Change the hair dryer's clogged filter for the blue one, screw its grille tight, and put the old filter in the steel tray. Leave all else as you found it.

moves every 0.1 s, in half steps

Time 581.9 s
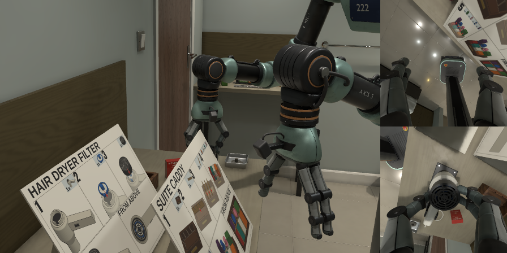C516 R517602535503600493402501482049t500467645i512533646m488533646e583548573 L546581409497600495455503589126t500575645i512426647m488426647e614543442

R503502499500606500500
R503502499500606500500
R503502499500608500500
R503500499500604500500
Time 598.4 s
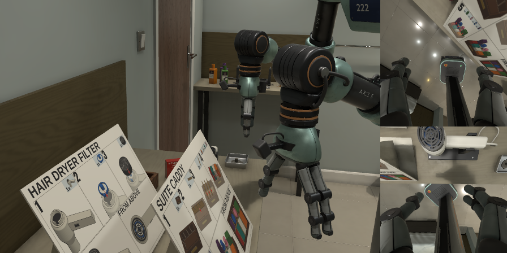C516 R544584531493600499510501599079t500451645i512547647m488547647e603546582 L546581409497600495455503589126t500575645i512426647m488426647e614543442

hold
hold
hold
hold
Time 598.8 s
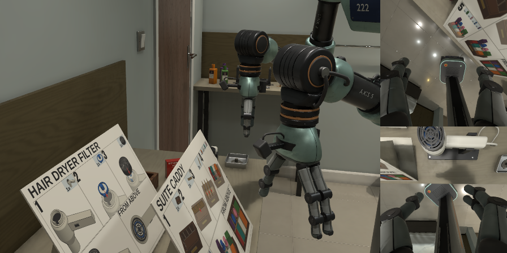C516 R544584531493600500510501599079t500451645i512547647m488547647e602546582 L546581409497600495455503589126t500575645i512426647m488426647e614543442

hold
hold
hold
hold
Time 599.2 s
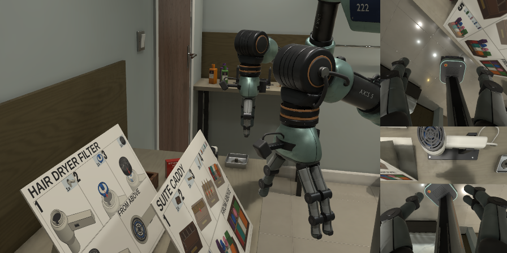C516 R544584531493600500510501599079t500451645i512547647m488547647e602546582 L546581409497600495455503589126t500575645i512426647m488426647e614543442

done
